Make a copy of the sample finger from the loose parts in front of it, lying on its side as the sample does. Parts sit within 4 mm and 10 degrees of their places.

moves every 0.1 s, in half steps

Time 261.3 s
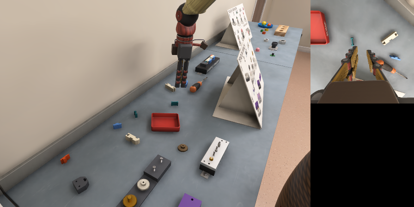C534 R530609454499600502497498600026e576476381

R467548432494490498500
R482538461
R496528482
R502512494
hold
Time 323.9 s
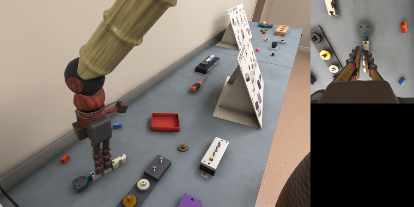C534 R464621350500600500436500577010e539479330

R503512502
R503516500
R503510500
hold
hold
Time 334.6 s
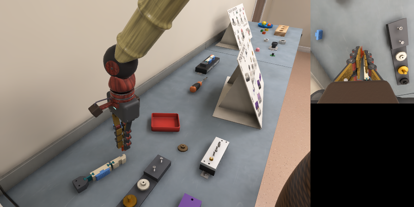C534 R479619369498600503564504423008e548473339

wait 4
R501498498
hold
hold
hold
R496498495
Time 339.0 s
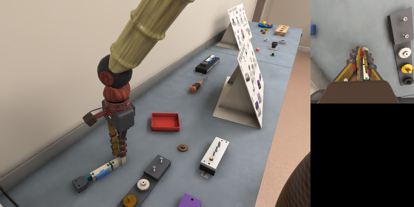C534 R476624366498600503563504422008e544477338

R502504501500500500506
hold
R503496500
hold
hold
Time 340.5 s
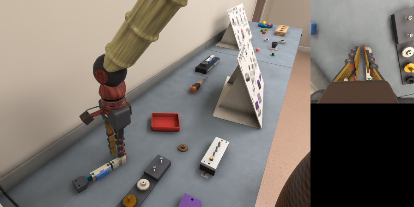C534 R474625368500600500563500422014e542479340

R503502500
hold
hold
R502482504500500500515
R501462511500494500500
R498456526502464501500
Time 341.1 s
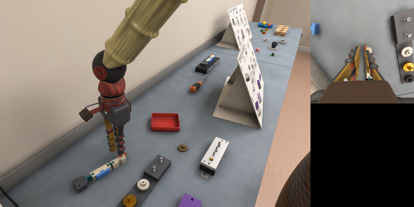C534 R474622369500600500565500424014e543478340

R498464536503434500500
R495476539502416497500
R492486540504406498500
R495492539504404498500
R495492539506404499500
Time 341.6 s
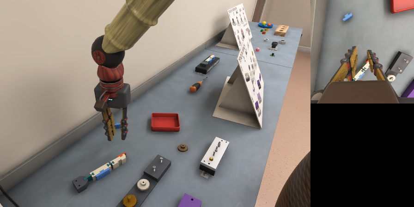C534 R472617379500600502600500491029e544477344

R495492539504402501500
R496494538504402501500
R495496539506404502500
R494496538505404504500
R494496538503404502500
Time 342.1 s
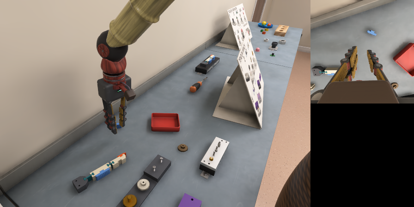C534 R470616390495600504567500574029e545479349

R494498538503404502500
R495500536502402504500
R495500536502406504500
R495502536502418504500
R495504536502434504500
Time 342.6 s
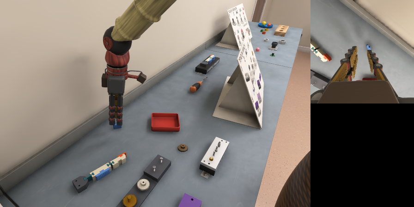C534 R468617401491600498486500599029e546484357

R496510528500462503500
R499514517500486500500
R501508506
hold
hold
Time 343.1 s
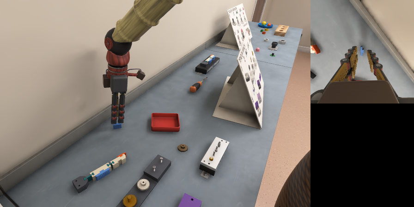C534 R467620405490599496469501595029e545488360

hold
hold
hold
R503512500502500501496
R504526501
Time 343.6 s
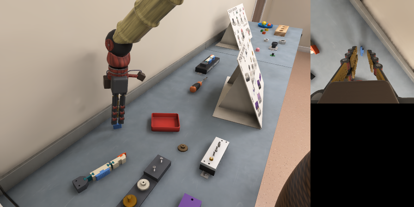C534 R467621405490599497469500595029e545489360

R504532498
R501524498
R501514498
R502504497
R502498497500500500476
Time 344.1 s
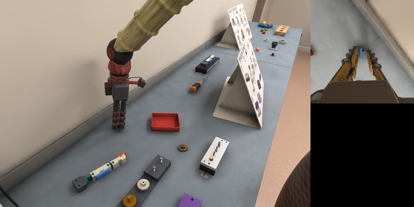C534 R467628406490599497469500595024e543492361

hold
hold
hold
hold
hold
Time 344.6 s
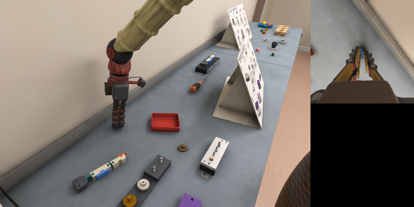C534 R467627406490599497469500595010e543493361

R502496497
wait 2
R501484496
R501468496
R502456497
R502454497
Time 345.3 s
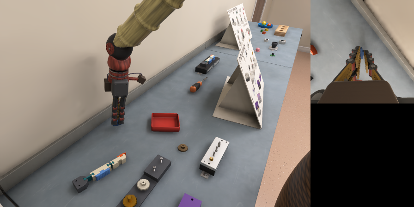C534 R467622405490599497469500595010e544489360

R502470497
R501488498
hold
hold
R505478484500498500500
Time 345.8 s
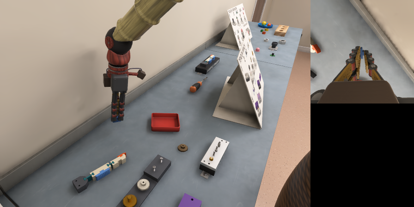C534 R467619405490599497469500595010e545487360

R506464462502494501500
R510464425504486501500
R516478391504476501500
R518488372506470502500
R517496369506468502500
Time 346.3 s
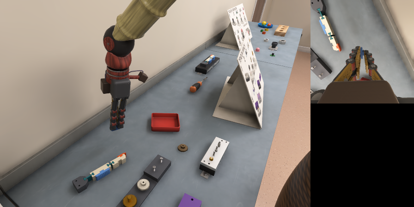C534 R470613383489599499454495589010e549475347

R515504375503470502500
R514510390503474502500
R511514420502484501500
R508518450499492502500
R506520479
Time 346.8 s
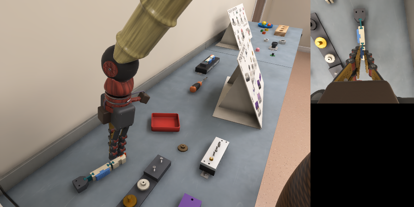C534 R473617358487599500438491578010e549470334

R504518495
hold
hold
hold
hold
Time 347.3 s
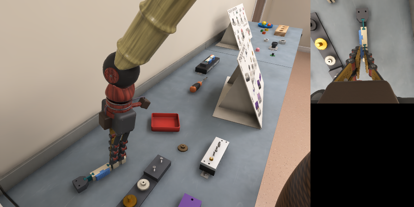C534 R473619357487599500438492578010e549471334

hold
R500498500
hold
R500498503
hold
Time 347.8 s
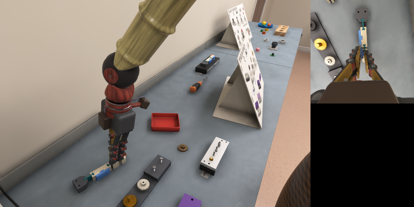C534 R473619357487599500438492578010e548471334

hold
hold
R509500505
R514502508
R516502512500498500500
R516502512
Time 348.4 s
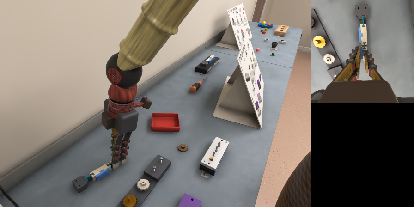C534 R475620358487599500437492578010e549471335

R514504508
R509504505
R506502502
R504502501
hold
